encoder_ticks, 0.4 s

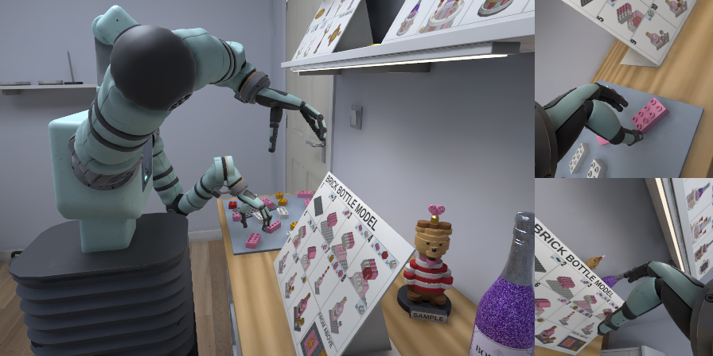R joints 121 87 -81 135 -148 123 -141, 413 -266 383, 16 -27 -95, 93 -27 23, 81, tips 13 -10 103, 18 89 104, 3 89 105. L joints 19 12 -30 130 50 -121 59, 378 62 61, 0 1 -100, -90 43 0, 48, tips 13 -9 104, 18 -69 105, 3 -70 105. Torso joints 274. Base. Camera 228 -883 504, 19 94 -29, 98 -20 -2
3426,3032,1126,3583,364,3449,448,81,13,-10,103,18,89,104,3,89,105,2259,2186,1703,3525,2612,675,2720,48,13,-9,104,18,-69,105,3,-70,105,274,0,0,2048

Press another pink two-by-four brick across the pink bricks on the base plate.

3426,3033,1126,3584,364,3449,448,81,13,-10,103,18,89,104,3,89,105,2274,2183,1663,3520,2597,670,2764,48,13,-9,104,18,-69,105,3,-70,105,273,0,0,2048
